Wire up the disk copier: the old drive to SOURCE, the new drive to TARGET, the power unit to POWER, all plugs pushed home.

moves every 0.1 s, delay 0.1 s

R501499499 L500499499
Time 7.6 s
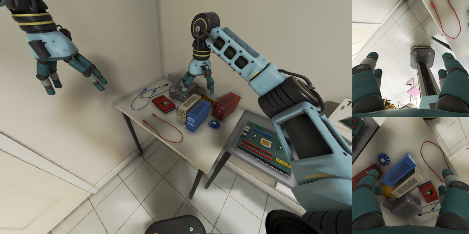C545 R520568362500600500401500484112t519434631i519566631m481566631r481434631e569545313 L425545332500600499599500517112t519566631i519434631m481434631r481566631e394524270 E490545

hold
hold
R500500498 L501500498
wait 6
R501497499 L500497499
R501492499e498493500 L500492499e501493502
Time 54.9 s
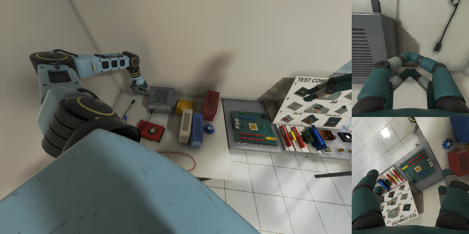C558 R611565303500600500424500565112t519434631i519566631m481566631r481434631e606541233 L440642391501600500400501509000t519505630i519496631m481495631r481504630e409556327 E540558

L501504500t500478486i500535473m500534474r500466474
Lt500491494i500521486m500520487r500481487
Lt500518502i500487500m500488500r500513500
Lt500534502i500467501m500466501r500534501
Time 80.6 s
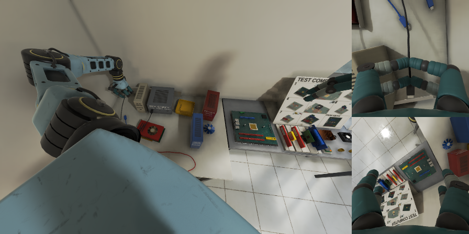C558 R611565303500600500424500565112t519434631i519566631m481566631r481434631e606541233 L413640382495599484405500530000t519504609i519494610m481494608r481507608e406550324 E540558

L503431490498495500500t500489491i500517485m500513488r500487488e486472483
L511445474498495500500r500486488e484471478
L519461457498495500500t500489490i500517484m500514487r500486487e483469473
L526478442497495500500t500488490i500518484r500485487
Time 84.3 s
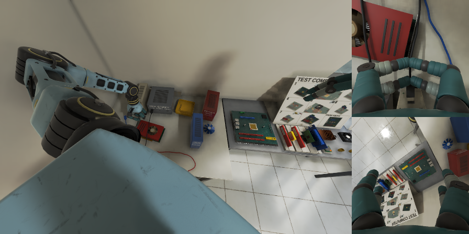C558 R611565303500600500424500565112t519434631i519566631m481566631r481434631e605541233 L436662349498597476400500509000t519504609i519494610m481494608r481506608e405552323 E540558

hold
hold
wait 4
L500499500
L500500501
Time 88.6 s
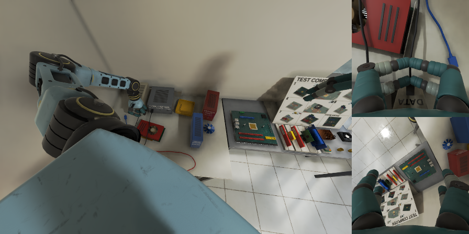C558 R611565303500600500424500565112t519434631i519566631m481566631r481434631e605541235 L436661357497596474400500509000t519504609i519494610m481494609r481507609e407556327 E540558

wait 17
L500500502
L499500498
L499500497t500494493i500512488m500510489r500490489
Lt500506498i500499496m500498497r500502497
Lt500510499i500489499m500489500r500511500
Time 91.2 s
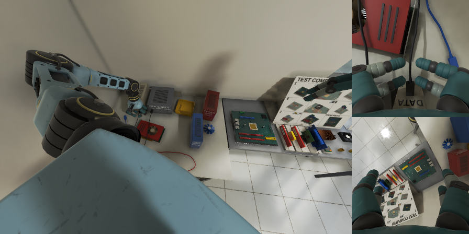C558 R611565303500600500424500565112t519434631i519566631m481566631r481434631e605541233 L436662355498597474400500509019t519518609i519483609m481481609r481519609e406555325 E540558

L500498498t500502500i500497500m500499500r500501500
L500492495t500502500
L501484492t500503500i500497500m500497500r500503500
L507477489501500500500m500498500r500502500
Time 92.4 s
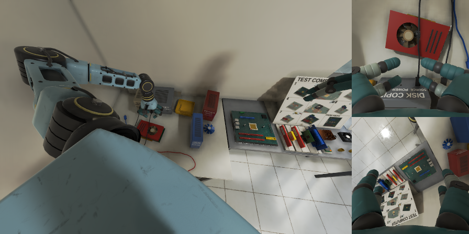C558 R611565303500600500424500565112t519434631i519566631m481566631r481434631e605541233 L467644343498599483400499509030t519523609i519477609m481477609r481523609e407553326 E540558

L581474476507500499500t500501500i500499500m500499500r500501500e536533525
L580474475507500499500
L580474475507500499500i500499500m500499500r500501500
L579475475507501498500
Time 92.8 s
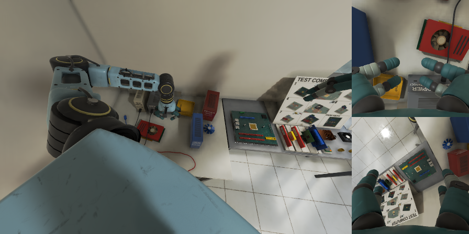C558 R611565303500600500424500565112t519434631i519566631m481566631r481434631e605541233 L489638337498599490400499509032t519524609i519476609m481476609r481524609e415561331 E540558

L580475475507501498500
L578476476507501498500
L574479478506500499500e576520513
L559490482505500499500
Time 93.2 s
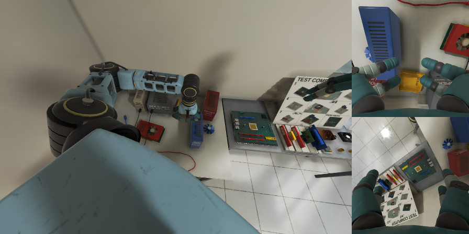C558 R611565303500600500424500565112t519434631i519566631m481566631r481434631e605541233 L516630329499600498400500510033t519524609i519475609m481475609r481525609e441573339 E540558

L540501486
L521506491
hold
hold
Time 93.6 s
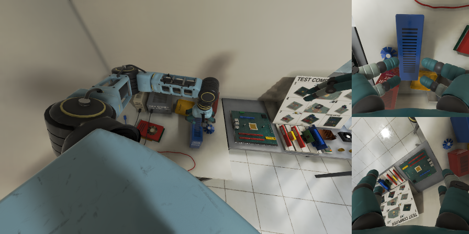C558 R611565303500600500424500565112t519434631i519566631m481566631r481434631e605541233 L526630326499600500400499510033t519524609i519475609m481475609r481525609e450575340 E540558

hold
hold
hold
hold
hold
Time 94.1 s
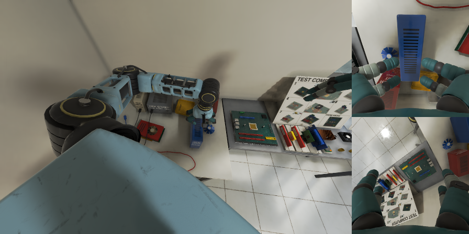C558 R611565303500600500424500565112t519434631i519566631m481566631r481434631e605541233 L526630326500600500400500510033t519524609i519475609m481475609r481525609e451576340 E540558

L499500500
hold
hold
L499500499
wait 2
Lt500502503i500498503m500498503r500502503
Lt500511512i500489512m500489512r500511512
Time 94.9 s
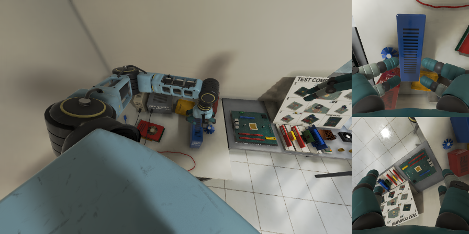C558 R611565303500600500424500565112t519434631i519566631m481566631r481434631e605541233 L526631326500600500400500510033t519525609i519475610m481475609r481525609e451576340 E540558

Lt500524519i500474520m500474520r500526520
Lt500531518i500466518m500466518r500534518
Lt500529509i500471510m500471510r500529510
Li500485503m500485503r500515503
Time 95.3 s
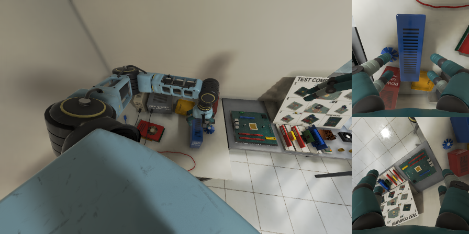C558 R611565303500600500424500565112t519434631i519566631m481566631r481434631e605541233 L526631326500600500400500510091t519554631i519447630m481447630r481553630e451576340 E540558

Li500492500m500492500r500508500
Li500496500m500496500r500504500
hold
L500504499t500495500i500505500m500505500r500495500
L500512498i500505500m500505500r500495500
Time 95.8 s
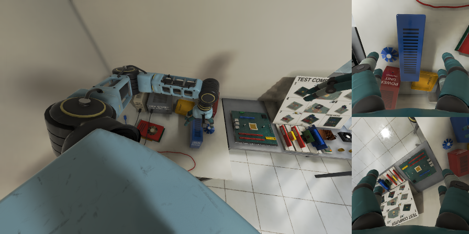C558 R611565303500600500424500565112t519434631i519566631m481566631r481434631e605541233 L526631326500600500400500510112t519566631i519434631m481434631r481566631e451576340 E540558

L500520498t500488500i500511500m500512500r500489500
L500526499501501500500t500488500i500511500m500511500r500489500
L500529500t500489500i500511500m500511500r500489500
L499529501t500496500i500509500m500504500r500491500
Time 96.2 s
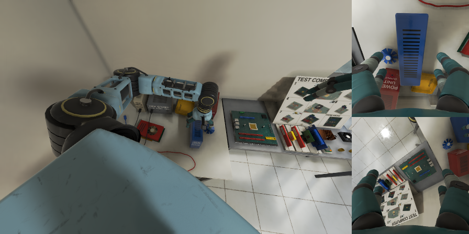C558 R611565303500600500424500565112t519434631i519566631m481566631r481434631e605541233 L526637326500600501401500510089t519552631i519447632m481447631r481554632e451578339 E540558

L499527500t500496500i500504500m500504500r500496500
L499525500i500504500m500504500r500496500
L499519499t500501500i500499500m500500499r500501500
L499512499t500494500i500510500m500510500r500489500
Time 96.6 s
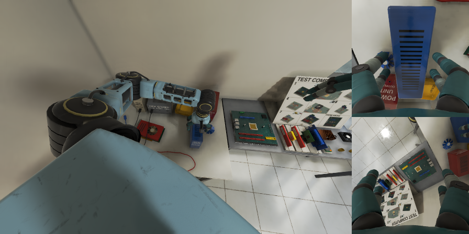C558 R611565303500600500424500565112t519434631i519566631m481566631r481434631e605541233 L526645326500600501401500510078t519547631i519453632m481452631r481547631e452581337 E540558

Lt500499500i500501500m500502500r500499500
Lt500492500i500511500m500512500r500489500
Lt500496500i500503500m500504500r500497500
Lt500496500i500503500m500505500r500496500
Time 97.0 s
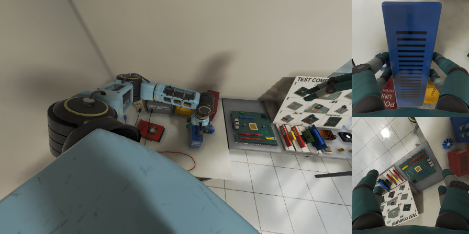C558 R611565303500600500424500565112t519434631i519566631m481566631r481434631e605541233 L526648326500600501401500511067t519542631i519459632m481459631r481541632e452582337 E540558

Lt500496500i500504500m500505500r500496500
Lt500495500
Lt500495500i500504500m500505500r500496500
Lt500495500i500505500m500505500r500495500
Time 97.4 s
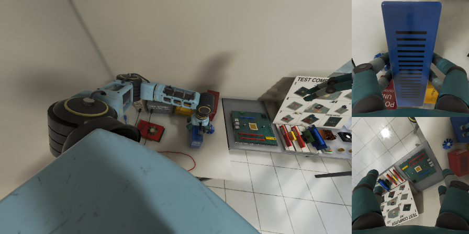C558 R611565303500600500424500565112t519434631i519566631m481566631r481434631e605541233 L526648326500600501401500510057t519537631i519463632m481464631r481536632e452582337 E540558

Lt500495500m500505500
Lt500500499i500505499m500500499r500500499
L500498499t500492499i500512498m500512498r500488498
L499495498t500481495i500527492m500528492r500472492
L499490498t500472491i500540484m500541484r500459484
L499484498t500472491i500541483m500541483r500459483
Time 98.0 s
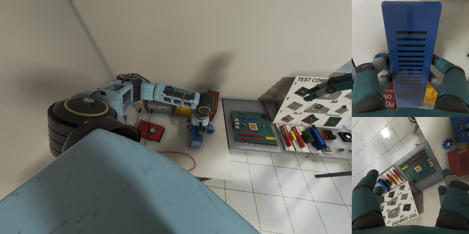C558 R611565303500600500424500565112t519434631i519566631m481566631r481434631e605541233 L526648326500600501401500510050t519533631i519467631m481467631r481533631e451582337 E540558

L499476498r500460484
L500471498t500474492
L501468498
L501472498
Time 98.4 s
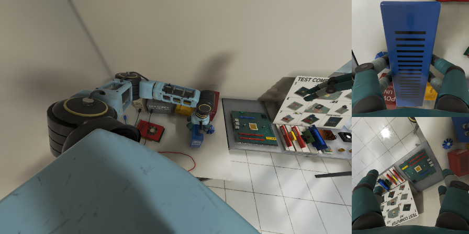C558 R611565303500600500424500565112t519434631i519566631m481566631r481434631e605541233 L526642326500600501401500510049t519532630i519467631m481467631r481532631e451580338 E540558

L501479499
hold
hold
L499495498
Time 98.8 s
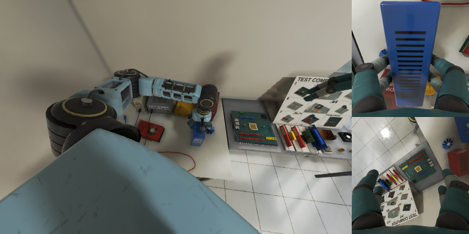C558 R611565303500600500424500565112t519434631i519566631m481566631r481434631e605541233 L526637326500600501401500510049t519532630i519467631m481467631r481532631e451578338 E540558

hold
hold
hold
L493493500
L485490501
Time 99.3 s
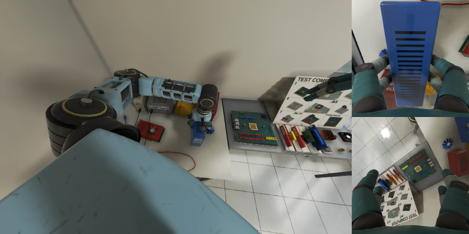C558 R611565303500600500424500565112t519434631i519566631m481566631r481434631e605541233 L526636326500600501401500511049t519532630i519467631m481467631r481532631e451578338 E540558

L474484502
L465480503
L458480505
L453482506
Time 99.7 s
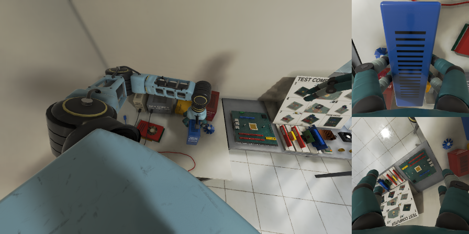C558 R611565303500600500424500565112t519434631i519566631m481566631r481434631e605541233 L517632327501600501401500511049t519532630i519467631m481467631r481532631e441575339 E540558

L447487506
L441490507
L436494508
L432496509
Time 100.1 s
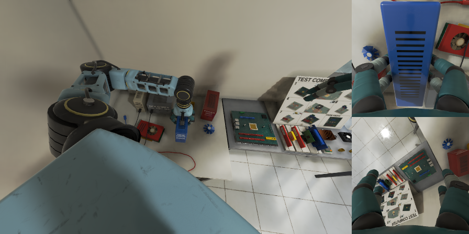C558 R611565303500600500424500565112t519434631i519566631m481566631r481434631e605541233 L500630330501600501401501510049t519532630i519467631m481467631r481532631e424566335 E540558

L431497510
L431496510500499501500
L432496509
L433495507
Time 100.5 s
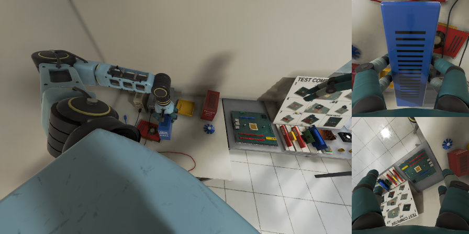C558 R611565303500600500424500565112t519434631i519566631m481566631r481434631e605541233 L479630333501600501401501510049t519532630i519467631m481467631r481532631e407551325 E540558

L433494508e466451455
L432494510
L431494512
L431496512
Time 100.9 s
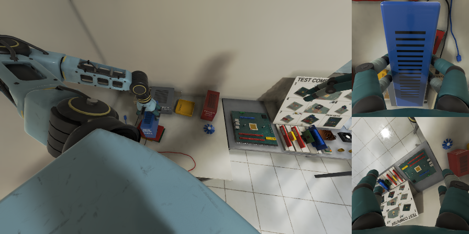C558 R611565303500600500424500565112t519434631i519566631m481566631r481434631e606541233 L458630337501600501401501510049t519532630i519467631m481467631r481532631e397537311 E540558

L431497511500499501500
L431497510
L431497508
L431496508
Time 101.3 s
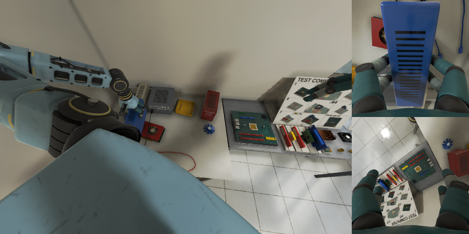C558 R611565303500600500424500565112t519434631i519566631m481566631r481434631e606541233 L437631341501600501400501509049t519532630i519467631m481467631r481532631e394527299 E540558

L433496514e497492479
L438496523
L452497537
L467497549
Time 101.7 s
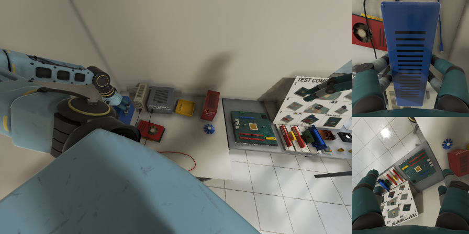C558 R611565303500600500424500565112t519434631i519566631m481566631r481434631e606541233 L418631347501600501400501509049t519532630i519467631m481467631r481532631e394525295 E540558

L483497559
L495497564
L503496566
L508495565
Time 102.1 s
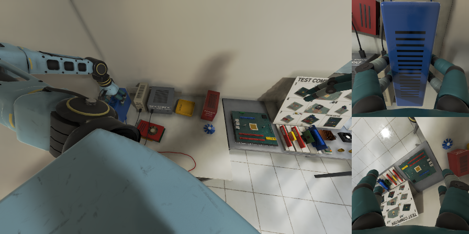C558 R612565303500600500424500565112t519434631i519566631m481566631r481434631e606541233 L413632366500600500400500509049t519532630i519467631m481467631r481532631e395533305 E540558

L509497562
L509502556
L507513545
L505523532
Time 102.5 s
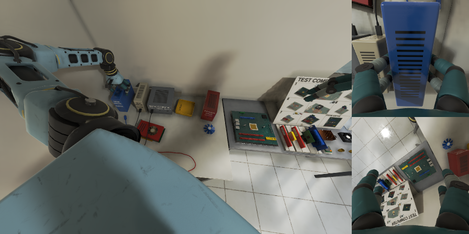C558 R611565303500600500424500565112t519434631i519566631m481566631r481434631e606541232 L415633385500600500400500509049t519532630i519467631m481467631r481532631e401544317 E540558

L503530519
L502532510
L502527505
L503520503
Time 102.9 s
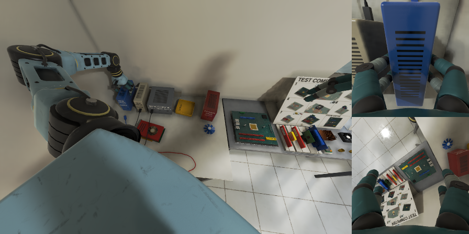C558 R611565302500600500424500565112t519434631i519566631m481566631r481434631e606541232 L415644390500600500400500509049t519532630i519467631m481467631r481532631e406551323 E540558

L504512503
L505507502
L504502501
L503504501t500480495i500532489m500532489r500469490
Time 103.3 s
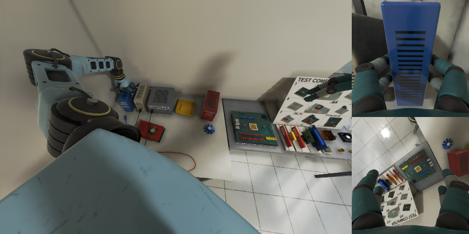C558 R611565303500600500424500565112t519434631i519566631m481566631r481434631e606541233 L416648392500600501400500509049t519532630i519467631m481467631r481533631e408554326 E540558

Lt500493499i500511498m500512498r500489498
Lt500501500i500499500m500499500r500501500
L503503500t500503500i500497500m500497500r500503500
Lt500504500i500495500m500495500r500504500
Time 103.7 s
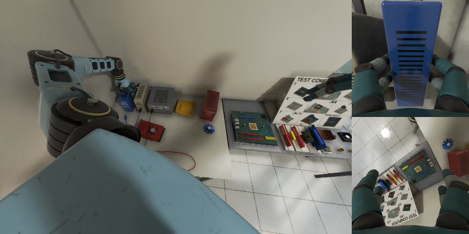C558 R611565303500600500424500564112t519434631i519566631m481566631r481434631e605541234 L416648393500600501400500509054t519536630i519466631m481466631r481536631e408555327 E540558

Lt500505500i500493500m500493500r500505500
Lt500505501i500495500m500495500r500505500
Lt500503501r500503500
Lt500500501r500501500
